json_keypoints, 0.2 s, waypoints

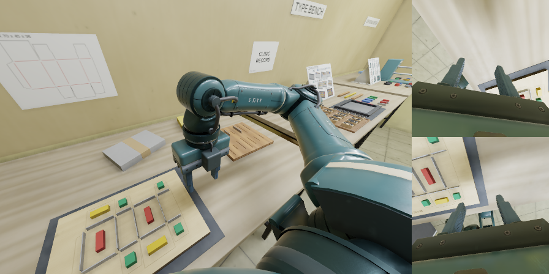R 286 -166 146, -1 0 -100, -3 -100 0, 60. L 301 369 144, 0 0 -100, 76 -65 0, 60. Base. Head -34 35. Camera 102 -50 422, 68 -46 -57, -56 -83 0
{"right": {"points": [287.0, -165.5, 266.1, 287.7, -125.6, 146.1, 285.1, -205.4, 146.1]}, "left": {"points": [301.2, 369.5, 263.7, 331.5, 343.4, 143.8, 270.8, 394.9, 143.7]}, "base": [0.0, 0.0, 0.000], "head": [-0.598, 0.603]}

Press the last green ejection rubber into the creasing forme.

{"done": true}
